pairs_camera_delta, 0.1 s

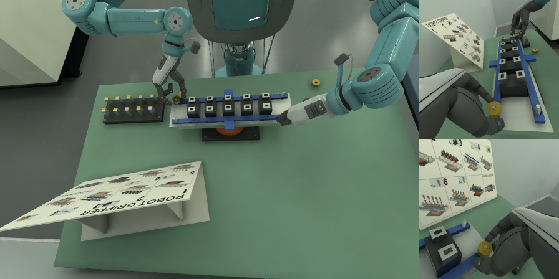R -110 -135 679, 31 65 69, -88 47 -6, 20, tips 15 23 124, 15 72 126, 6 44 73. L 228 -73 608, -5 0 100, 89 -46 5, 20, tips 15 -22 124, 15 -72 125, 7 -44 74. Base. Camera 678, -13 -36 -92

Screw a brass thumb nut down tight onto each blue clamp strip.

R: position x=-1 y=-1 z=-1 rotation rx=-4.8 ry=-7.2 rz=-22.6 grip=+1 thumb thumb_x=+0 thumb_y=+0 thumb_z=+1 index index_x=+0 index_y=+0 index_z=+0 middle middle_x=+0 middle_y=+0 middle_z=+1 | L: position x=+0 y=-2 z=-1 rotation rx=-1.9 ry=-8.5 rz=-19.4 grip=+1 thumb thumb_x=+0 thumb_y=+0 thumb_z=+0 index index_x=+0 index_y=+0 index_z=+0 middle middle_x=+0 middle_y=+0 middle_z=+0 | base forward=+0 left=+0 turn_left=+0.0
